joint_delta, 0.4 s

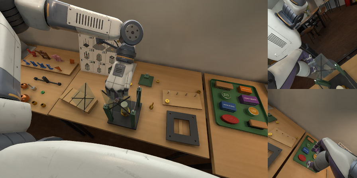R joints 90 101 -80 131 76 -66 35, 416 -407 1107, 0 0 -100, 100 -2 0, 22, tips 15 21 124, 15 73 125, 6 43 74, -10 40 66, -21 40 59. L joints 109 34 -114 112 142 -92 -119, 330 137 1071, -14 0 -99, 99 -9 -14, 0, tips 15 -39 125, 23 -54 125, 7 -53 126, -10 -43 56, -22 -41 51. Torso joints 754. Base. Head 14 55. Camera 120 17 1454, 56 14 -82, 24 -97 0

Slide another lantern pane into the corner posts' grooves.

R502500504499504495499499t500500500i500500500m500501500r500500499l500500500 L428484457487427562474500t501491497i500504499m499504498r500500501l500500501 T497 B500500500
